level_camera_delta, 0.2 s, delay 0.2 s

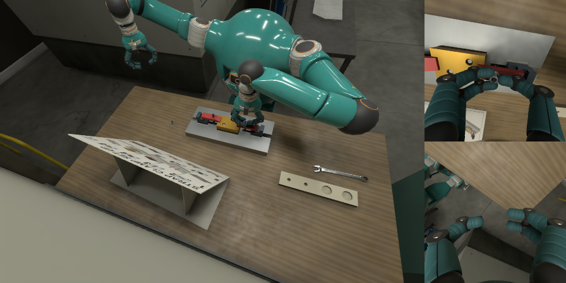R -342 495 731, 0 100 0, -94 0 -33, 36, tips 0 -27 129, 12 26 131, -12 25 131. L 74 585 446, 0 100 0, 97 0 -25, 1, tips 0 12 129, 12 -9 130, -12 -3 130. Base. Camera 660, -8 84 54, 100 9 0

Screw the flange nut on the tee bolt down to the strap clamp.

R499501500500500500499t500499500i500500500m500501500 L501500500500501500499t500494497i500503498m500499501 B500500500
